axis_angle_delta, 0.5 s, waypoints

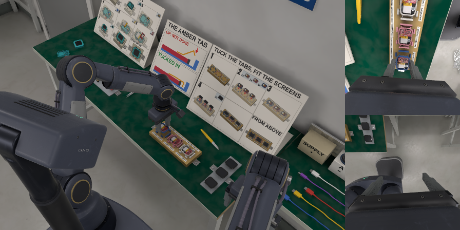R 301 -255 284, 0 0 -100, 0 -100 0, 110. L 502 226 56, 0 1 -100, -100 8 0, 37. Camera -81 -337 1085, 48 43 -76, 66 -75 0

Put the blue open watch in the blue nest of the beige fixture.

right position: 0.0 0.0 0.0
left position: 0.0 -0.1 -1.4; gripper: 3.1
